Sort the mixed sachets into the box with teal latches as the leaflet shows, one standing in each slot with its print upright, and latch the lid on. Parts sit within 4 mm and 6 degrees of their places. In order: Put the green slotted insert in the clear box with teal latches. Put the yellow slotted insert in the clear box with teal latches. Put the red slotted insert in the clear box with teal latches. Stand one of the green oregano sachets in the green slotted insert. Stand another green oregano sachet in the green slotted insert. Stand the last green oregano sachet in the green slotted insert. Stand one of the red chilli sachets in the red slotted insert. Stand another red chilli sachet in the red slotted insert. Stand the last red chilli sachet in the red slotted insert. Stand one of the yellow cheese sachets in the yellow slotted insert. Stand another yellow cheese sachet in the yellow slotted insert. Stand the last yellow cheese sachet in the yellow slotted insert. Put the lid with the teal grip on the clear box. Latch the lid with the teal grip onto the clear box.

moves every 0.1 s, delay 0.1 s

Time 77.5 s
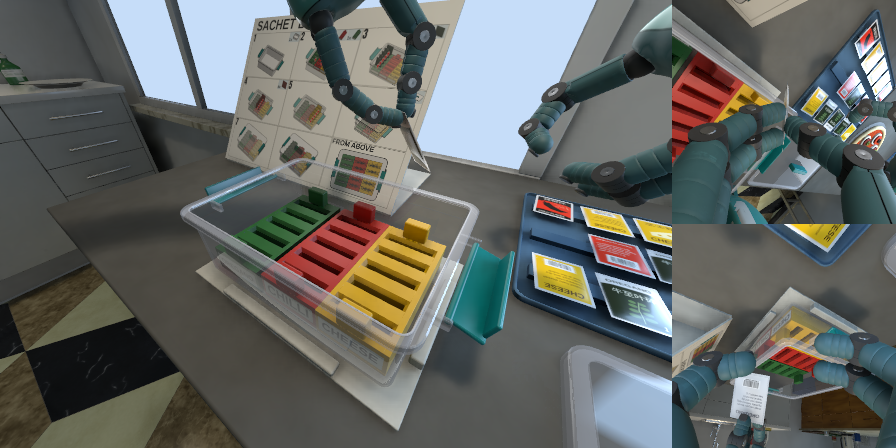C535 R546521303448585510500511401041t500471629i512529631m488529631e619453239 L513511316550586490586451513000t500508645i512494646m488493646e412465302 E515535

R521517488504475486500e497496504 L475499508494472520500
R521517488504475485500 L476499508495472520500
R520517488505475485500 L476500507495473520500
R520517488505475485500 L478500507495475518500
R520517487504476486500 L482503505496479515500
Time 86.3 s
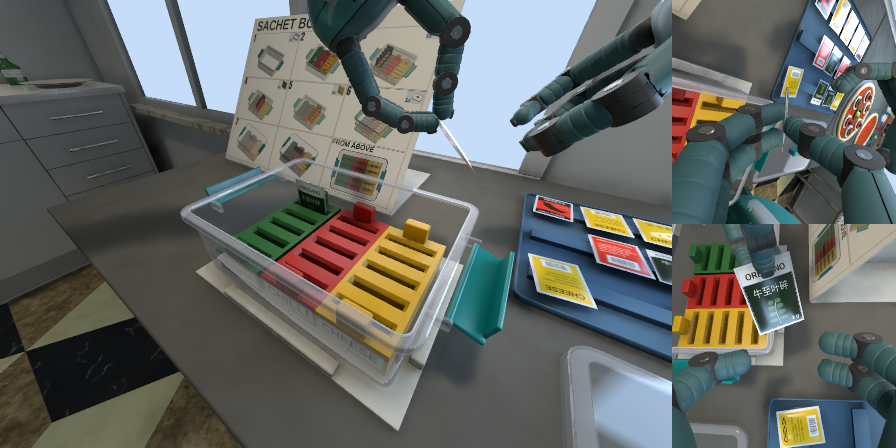C535 R540515307443576530551505586048t500468630i512532632m488533632e623457233 L521511313563575480575435490000t500508645i512493646m488493646e413473302 E515535

R525515485487527496500t500504499i500496499m500496499 L472499503494473520500
R525515484486527496500t500497500i500501499m500501499 L471499504494473521500
R525515484486527496500 L472499504494472521500
R525515485487527496500i500503500m500503500e501493495 L472499504494472521500
R525515485487527496500 L472500504495473520500
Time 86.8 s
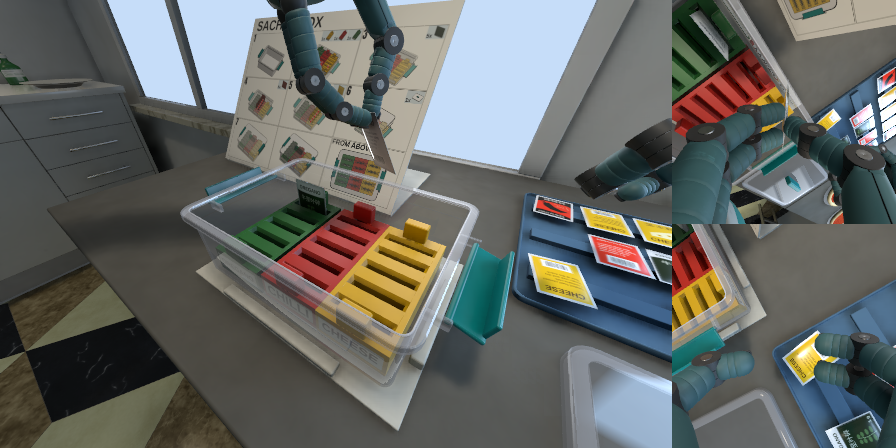C535 R555524298466588533588517544044t500469629i512530630m488530631e625452227 L504511316534594498586470541000t500508644i512493646m488493646e411459301 E515535

R525515485486527496500 L474500503495474520500
R525516485486527497500 L476501503495476518500e512485502
R525516486487527496500 L481503503496481515500
R525515486487527496500 L485507503497486511500
R525514487487527496500 L492515501498491507500
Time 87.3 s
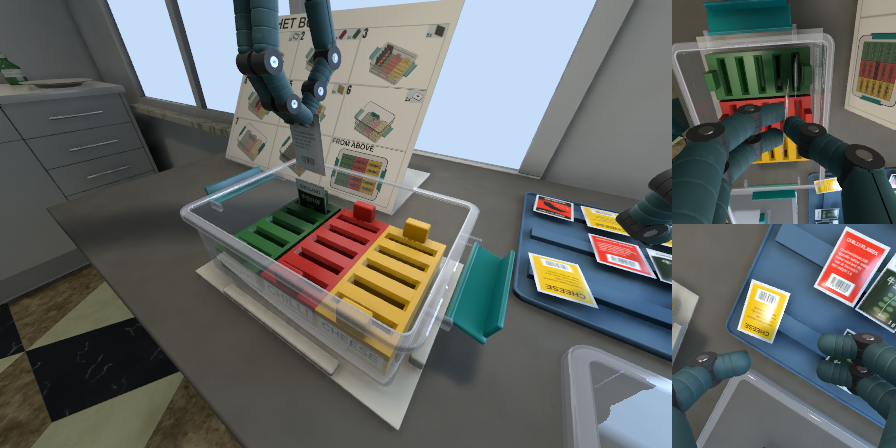C535 R568532290485596523599516497047t500467630i512531630m488531631e626451226 L491511317505600498566499575000t500508644i512493646m488493646e415451302 E515535

R524515487487526496500 L496523500
R520513488489522497500e498500504 L499523499
R516510491491517497500 L500519500500500500500
R511507494494512498500 L501510500
R507506496496508499500 L500504500
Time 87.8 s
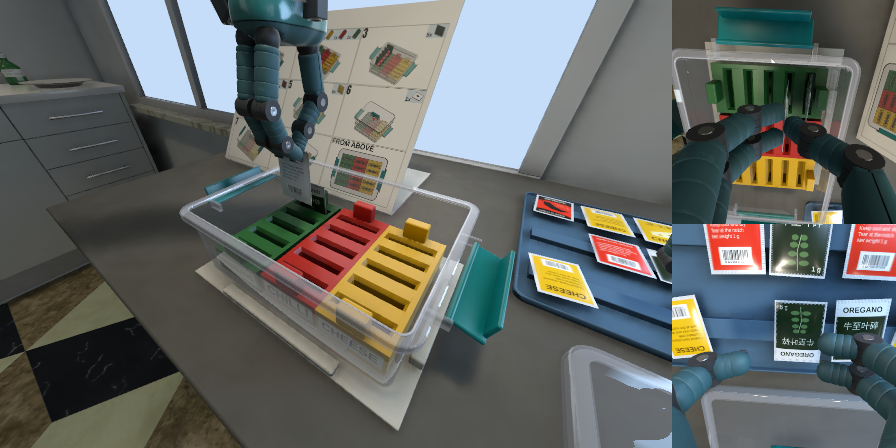C535 R581539283499600504586503449047t500467630i512531630m488531631e625452227 L487521317497600495557506582000t500508644i512493646m488493646e417455303 E515535

R504502498
hold
hold
hold
R500507501 L501506500
